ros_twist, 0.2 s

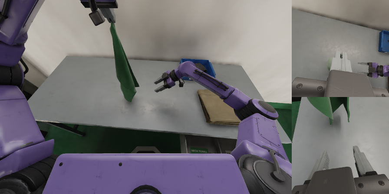R 533 -72 944, 0 70 -71, 100 3 3, 58. L 550 124 1317, 64 -3 -77, -4 -100 0, 3. Base. Head 0 57. Camera 120 0 1455, 54 0 -84, 0 -100 0

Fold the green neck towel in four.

right_twist: {linear: {x: 0.040, y: 0.057, z: -0.029}, angular: {x: 0.58, y: 0.07, z: 0.07}}
right_gripper: {position: 0.058}
left_twist: {linear: {x: -0.003, y: 0.000, z: -0.010}, angular: {x: 0.00, y: 0.00, z: 0.00}}
left_gripper: {position: 0.001}
cmd_vel: {linear: {x: 0.000, y: 0.000}, angular: {z: 0.00}}
head: {pan: 0.00, tilt: 0.00}
